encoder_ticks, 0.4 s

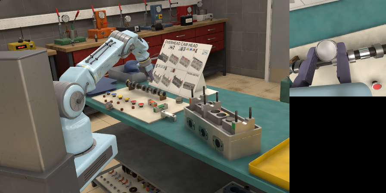R joints 6 69 27 43 -62 70 -145, 819 -4 97, 27 -18 -94, -56 -83 0, 34. Torso joints 506. Base. Camera -688 -627 535, 87 39 -32, 38 -92 -9
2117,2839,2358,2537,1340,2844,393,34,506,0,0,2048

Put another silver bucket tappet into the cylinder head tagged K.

2134,2744,2319,2660,1348,2859,553,25,506,0,0,2048
